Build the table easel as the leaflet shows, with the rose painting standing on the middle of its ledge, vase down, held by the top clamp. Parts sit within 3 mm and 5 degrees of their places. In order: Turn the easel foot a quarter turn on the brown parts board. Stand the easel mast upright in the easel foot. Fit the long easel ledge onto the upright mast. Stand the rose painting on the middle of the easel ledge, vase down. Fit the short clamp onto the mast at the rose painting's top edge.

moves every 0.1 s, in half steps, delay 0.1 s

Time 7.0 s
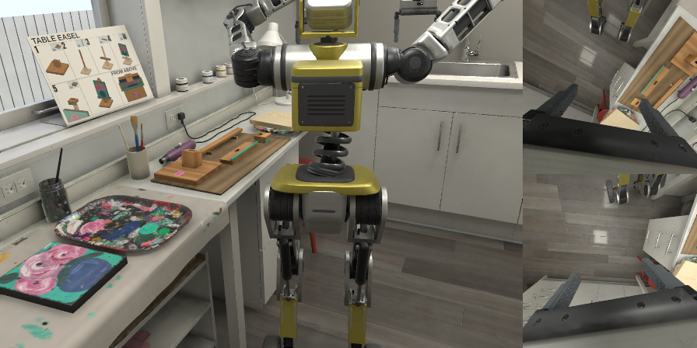C524 R626547625500600500401500515110e654503560 L545551629500600500401500514110e481529635

B510500500
B503500502
B500500507
B499500514
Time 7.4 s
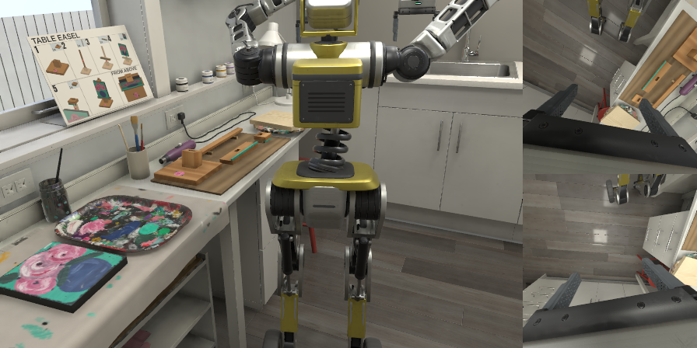C524 R627547629500600500401500515110e655503563 L546551632500600500401500514110e481529637

B500500522
R498500501 L498500501 B501500530
B501500537
R498500501 B500500544
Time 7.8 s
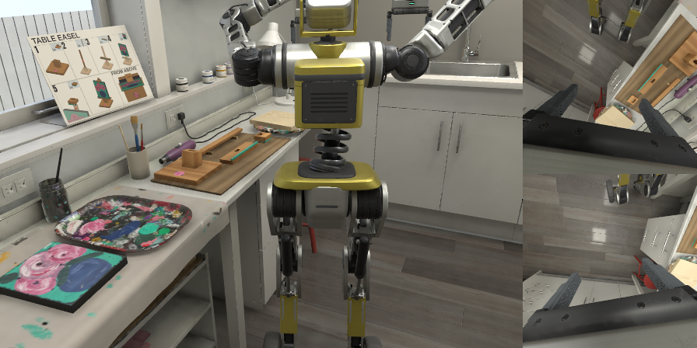C524 R621547633500600500400500508110e653503570 L540551632500600500400500508110e476529633

B500500551
B500500557
R498500501 B500500562
B500500567
